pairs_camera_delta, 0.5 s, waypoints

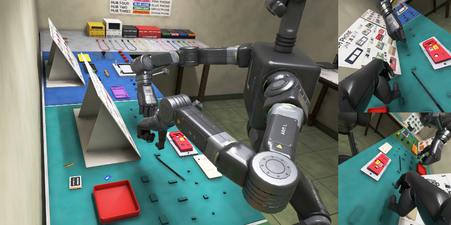R -79 26 1146, -11 87 47, 38 48 -79, 10, tips 17 29 107, 18 64 108, 6 43 74, -10 40 66, -21 39 59. L -51 108 925, -9 87 49, 59 44 -67, 8, tips 17 -30 107, 18 -63 108, 6 -43 74, -10 -40 66, -21 -39 59. Base. Camera 634, 12 -88 -47

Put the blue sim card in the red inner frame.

R: position x=+0 y=+0 z=+0 grip=+1 thumb thumb_x=+0 thumb_y=+0 thumb_z=+0 middle middle_x=+0 middle_y=+0 middle_z=+0 ring ring_x=+0 ring_y=+0 ring_z=+0 little little_x=+0 little_y=+0 little_z=+0 | L: position x=-61 y=+45 z=-32 rotation rx=+5.1 ry=-8.8 rz=-10.0 grip=+2 thumb thumb_x=+0 thumb_y=+2 thumb_z=+0 index index_x=+0 index_y=-1 index_z=+0 middle middle_x=+0 middle_y=+0 middle_z=+0 ring ring_x=+0 ring_y=+0 ring_z=+0 little little_x=+0 little_y=+0 little_z=-1 | base forward=+0 left=+0 turn_left=+0.0
